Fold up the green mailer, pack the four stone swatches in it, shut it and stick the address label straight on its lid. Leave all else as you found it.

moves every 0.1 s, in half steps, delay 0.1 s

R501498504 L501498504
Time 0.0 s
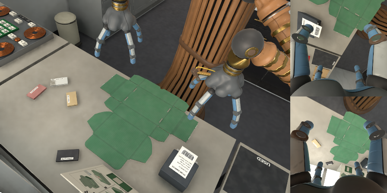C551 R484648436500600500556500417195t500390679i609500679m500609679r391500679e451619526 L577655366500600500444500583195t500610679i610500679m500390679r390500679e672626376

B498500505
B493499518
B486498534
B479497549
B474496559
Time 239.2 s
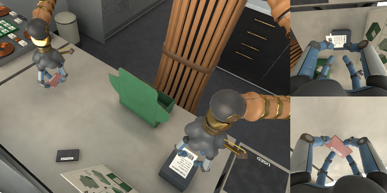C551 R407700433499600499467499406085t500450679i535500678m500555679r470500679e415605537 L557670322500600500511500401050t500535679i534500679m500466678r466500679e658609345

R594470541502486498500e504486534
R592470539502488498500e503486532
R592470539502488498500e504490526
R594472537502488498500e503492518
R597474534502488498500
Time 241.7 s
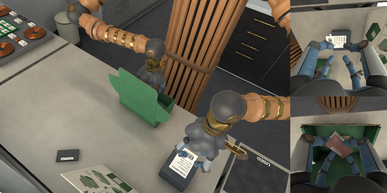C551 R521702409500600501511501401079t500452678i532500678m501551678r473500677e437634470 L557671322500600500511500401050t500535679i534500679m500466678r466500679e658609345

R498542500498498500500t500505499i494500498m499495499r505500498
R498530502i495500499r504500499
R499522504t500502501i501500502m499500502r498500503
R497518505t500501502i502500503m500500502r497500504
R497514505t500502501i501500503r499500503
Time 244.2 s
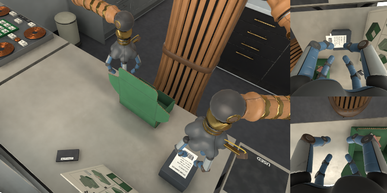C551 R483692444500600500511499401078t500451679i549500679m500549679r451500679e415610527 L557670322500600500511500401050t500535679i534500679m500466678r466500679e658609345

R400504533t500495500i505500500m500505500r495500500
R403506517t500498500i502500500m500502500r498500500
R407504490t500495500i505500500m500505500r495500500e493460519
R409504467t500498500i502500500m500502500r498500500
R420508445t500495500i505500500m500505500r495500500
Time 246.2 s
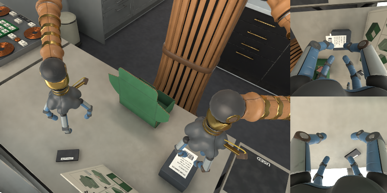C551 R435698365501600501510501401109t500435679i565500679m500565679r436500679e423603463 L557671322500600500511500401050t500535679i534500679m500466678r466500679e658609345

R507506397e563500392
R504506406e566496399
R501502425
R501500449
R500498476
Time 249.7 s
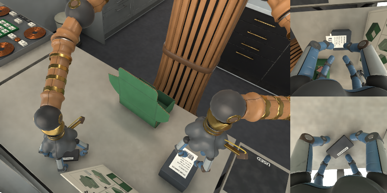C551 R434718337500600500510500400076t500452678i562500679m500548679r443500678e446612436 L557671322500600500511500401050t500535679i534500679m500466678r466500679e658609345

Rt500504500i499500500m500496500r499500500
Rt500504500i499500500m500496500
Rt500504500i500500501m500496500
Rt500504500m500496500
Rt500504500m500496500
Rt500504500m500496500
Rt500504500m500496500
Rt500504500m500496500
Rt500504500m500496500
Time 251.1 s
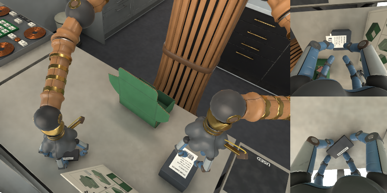C551 R434718337500600500510500400050t500465679i562500679m500535679r443500678e447612435 L557671322500600500511500401050t500535679i534500679m500466678r466500679e658609345

Rt500505500m500501500
Rt500505500
Rt500506500i500499500
Rt500506500
Rt500503498i496499499m500496499r503500500
Rt500505497i491500499m500491497r508500499
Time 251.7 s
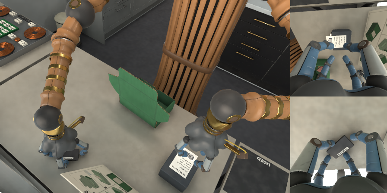C551 R434718338500600501510501400047t500470680i561500679m500537679r443500678e447611435 L557670322500600500511500401050t500535679i534500679m500466678r466500679e658609345

R500502502t500506496i490500498m500489496r509500498
R501492504t500507497r507500498
R501486504t500507497i497500499r504500499
R503480506m500490497
R503480506
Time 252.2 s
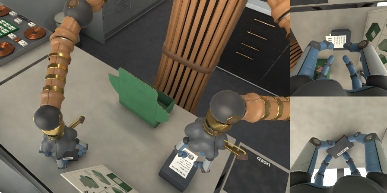C551 R434717337500600500510500401045t500470678i555500678m500535679r449500677e445611437 L557671322500600500511500401050t500535679i534500679m500466678r466500679e658609345

R501484506
R501490504
hold
hold
hold
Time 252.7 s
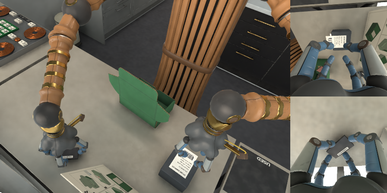C551 R434715338500600500510500401045t500470678i555500678m500535679r450500677e444610437 L557671322500600500511500401050t500535679i534500679m500466678r466500679e658609345

hold
Rt500507498i497500500m499489496
hold
R501496506
hold
hold
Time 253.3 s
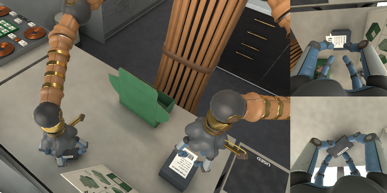C551 R434715338500600500510500401045t500470679i555500678m499535679r450500677e443610438 L557671322500600500511500401050t500535679i534500679m500466678r466500679e658609345

hold
R499498543
R498498585e438504574
R494496607e430504591
R495494611e441506591
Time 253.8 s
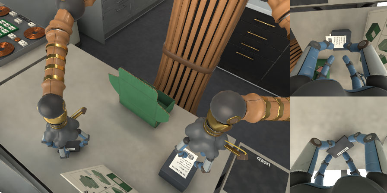C551 R434714352499600499510499401036t500474678i554500678m499530677r451500677e431610453 L557671322500600500511500401050t500535679i534500679m500466678r466500679e658609345

R499500610502498498500t500505498i494500499m501494498r504500500e450506590
R502502607t500503499i494500499r504500500e460508586
R502502605t500500502i498500501m501502503r500500502e464504587
R500502608t500499503i498500502r501500502e469502589
R503502611t500500502i498500501m500501503r501500501e474504588
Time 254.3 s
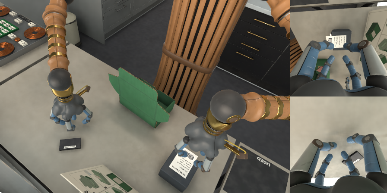C551 R434715381499600499511499401029t500478678i549500678m500526678r453500678e419611480 L557671322500600500511500401050t500535679i534500679m500466678r466500679e658609345

R507502610t500503500i496500500m500498501r504500500e479502589
R511500610t500505500i495500500m500496500r504500500e483500590
R511500610i495500500m500495500r504500500e487498589
R514502607t500504500i496500500m500495500r504500500e493498587
R518502604t500505500i495500500m500495500r504500500e496498584
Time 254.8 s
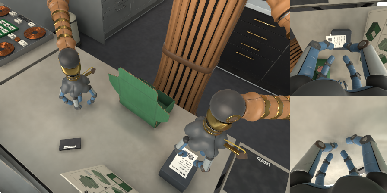C551 R436715410500600499511499401020t500483679i543500679m500522679r459500679e414610507 L557670322500600500511500401050t500535679i534500679m500466678r466500679e658609345

R524502603i495500500m500495500r504500500e500496581
R532500602t500505500m500495500r504500500e503494579
R543498594t500505500i495500500m500495500r504500500
R553498584t500505500i495500500m500495500r504500500
R560500575t500505500i495500500m500495500r504500500
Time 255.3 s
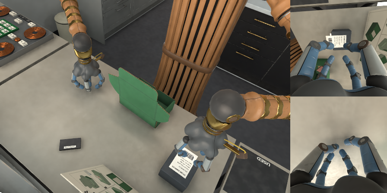C551 R446715436500600499511499401005t500490679i536500679m500515679r464500679e415609530 L557670322500600500511500401050t500535679i534500679m500466678r466500679e658609345

R560502565t500504500i495500500m500494500r504500500
R554500552i495500500m500494500r504500500
R543498537i495500500m500494499r504500500
R524498520i495500500m500495499r504500500e500500502
R507500507i495500500r504500500e497498494
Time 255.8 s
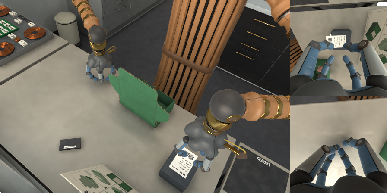C551 R458715448500600499511500401000t500493680i529500679m500509680r470500679e418611539 L557670322500600500511500401050t500535679i534500679m500466678r466500679e658609345

Ri495500500r505500500e497498492
Ri495500500r505500500
Ri495500500r505500500
Ri495500500r505500500
Ri494500500r505500500
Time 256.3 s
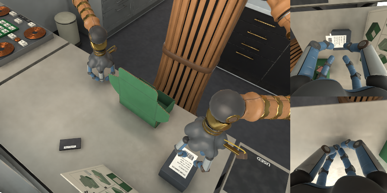C551 R458715448500600500511500401000t500492680i522500679m500509680r477500679e418611538 L557670322500600500511500401050t500535679i534500679m500466678r466500679e658609345

R502500500i494500500r505500500
Ri494500500r505500500
Ri494500500r505500500
Ri494500500r505500500
Ri493500499r506500500
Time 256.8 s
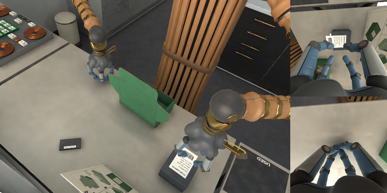C551 R458715448500600500511500401000t500492680i516500680m500509680r483500679e418611538 L557670322500600500511500401050t500535679i534500679m500466678r466500679e658609345

R483492487500494500500t500489501i499500498m500505498r502500499
R452482459500484500500t500494497i505500498m500511499r496500499
R432476437500476500500t500485499i512500499m500515499r490500499
R433478426500474500500t500485499i517500500m500519500r484500500
R442480421500476500500t500483500i519500500m500520500r481500500
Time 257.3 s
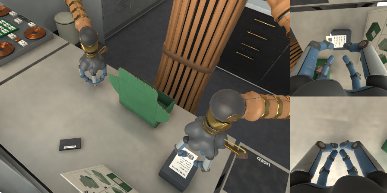C551 R446711436500600500526500404025t500478679i524500679m500522678r477500679e413604527 L557671322500600500511500401050t500535679i534500679m500466678r466500679e658609345

R453478415498476500500t500481500i519500500m500520500r481500500e484474418
R466480410498476500500t500480500i519500500m500520500r481500500
R476488409498476502500t500479500i519500500m500519500r481500500
R482492406498476502500t500481500i518500500m500519500r481500500
R485490401498476500500e504492404
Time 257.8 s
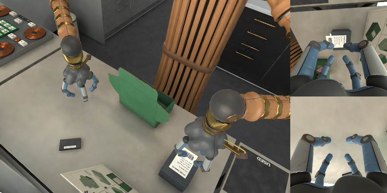C551 R436708410500600500548500412085t500447679i552500679m500551678r449500679e411600504 L557670322500600500511500401050t500535679i534500679m500466678r466500679e658609345

R489490400498476500500
R491492402498478502500
R495496401498480502500
R499498399498480500500e527504400
R501498398498478500500e533502399
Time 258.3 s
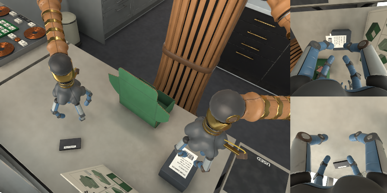C551 R434706382501600501566500425098t500441679i558500679m500559678r441500679e415599478 L557671322500600500511500401050t500535679i534500679m500466678r466500679e658609345

R501496400498480502500e540506400
R504496404498480502500e543506409
R505494412498482500500e546504411
R505494422498484500500
R501496437496488503500
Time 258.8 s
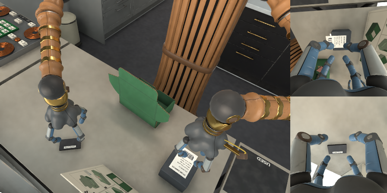C551 R435706355501600501579500438098t500441679i558500679m500559678r441500679e427600454 L557671322500600500511500401050t500535679i534500679m500466678r466500679e658609345

R499496460496492503500
R498498486
hold
hold
R501498504
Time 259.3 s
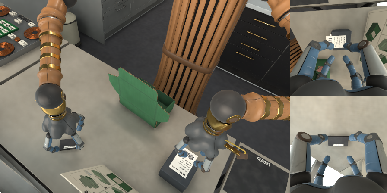C551 R435705350500600500581500441098t500441679i558500679m500559678r441500679e430600449 L557670322500600500511500401050t500535679i534500679m500466678r466500679e658609345

hold
R501502504
R499516504
R496530503
R496536503
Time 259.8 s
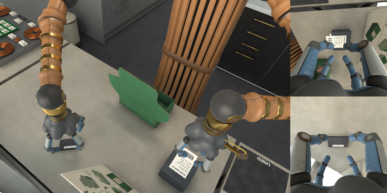C551 R435709350500600500581500441098t500441679i558500679m500559678r441500679e431602449 L557671322500600500511500401050t500535679i534500679m500466678r466500679e658609345

R496534501
R498530502e518516485
R498524502
R496518503
R498516502
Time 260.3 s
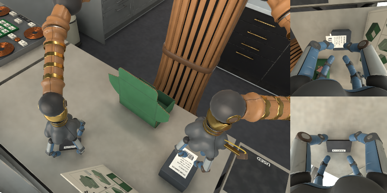C551 R434717349500600500581500441098t500441679i558500679m500559678r441500679e434606447 L557671322500600500511500401050t500535679i534500679m500466678r466500679e658609345

hold
R501502504
Rt500502500i498500500m500498500r502500500
Rt500508500i492500500m500492500r508500500
Rt500511500i489500500m500489500r511500500
Rt500501500i499500500m500499500r501500500
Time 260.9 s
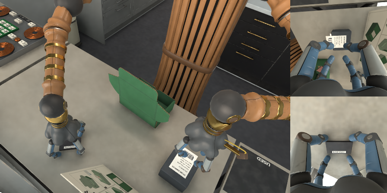C551 R434718349500600500581500441089t500446679i555500679m500555678r445500679e434607447 L557671322500600500511500401050t500535679i534500679m500466678r466500679e658609345

Rt500503499i494500499m500495499r506500499
Rt500508498i489500497m500489497r511500497
Rt500513497i483500496m500484496r517500496
Rt500509498i487500497
Rt500508498i489501498m501490498
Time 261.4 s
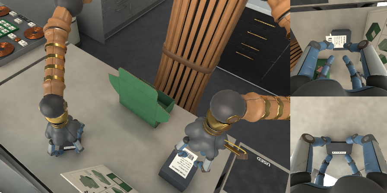C551 R434719349500600500581500441071t500454677i544498677m499544677r456501677e434607447 L557671322500600500511500401050t500535679i534500679m500466678r466500679e658609345

Ri491503498m503491498r509497498
R501498506
R500498526t500506498i493504498m504493498r507496498
R501500551t500504499i495504498m504495498r506495498
R502500571t500500501i500504500m504499500r501495500e464498553
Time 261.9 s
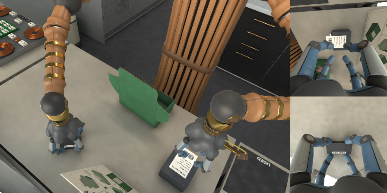C551 R434718354499600500581500441068t500456677i543498677m498543677r457502677e431607452 L557671322500600500511500401050t500535679i534500679m500466678r466500679e658609345

R504500584i500505500e460494562
R504500595t500501500m505499500r501494500e459496570
R503500599m505499500e463498577
R503498601t500499500i501504500m505500500r500496500e465496581
R503498601i502503500m504501500r499497500e470496576
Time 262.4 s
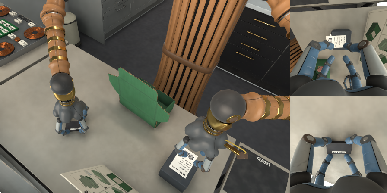C551 R435718378499600499581500441070t500455678i544500677m499545677r456499678e418604474 L557670322500600500511500401050t500535679i534500679m500466678r466500679e658609345

R505502603i502501500m503502500r498499500e475498577
R508506604i500501500m502500500r499499500e479498577
R510504604t500501499i497500499m502497499r502500499e483496576
R512500604t500502499i496499499m500497499r503501499e485492576
R517500601t500503499i495499499m500495499r505501499
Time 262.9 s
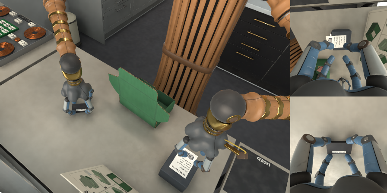C551 R438718406499600499581500441070t500455678i545501677m500545677r455500677e412602497 L557671322500600500511500401050t500535679i534500679m500466678r466500679e658609345

R521500598
R521500598t500502500
R521500596t500502500i497501500r503499500
R530502592t500502500i497501500m501497500r503499500e500490561
R543504588t500502500i496501500m501496500r504499500
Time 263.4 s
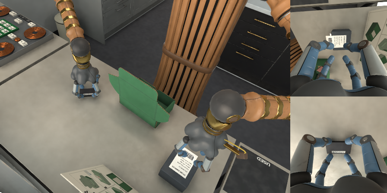C551 R444717431499600499581500441066t500457677i542499677m499543677r457501677e411600519 L557670322500600500511500401050t500535679i534500679m500466678r466500679e658609345

R558504577t500501500i499501500m501498500r502499500
R570502565t500499500i501501500m502500500r501499500
R576504550i502501501m502502501r500499501
R577504535t500498501i503501501r499499501
R573504524t500500501i502501501
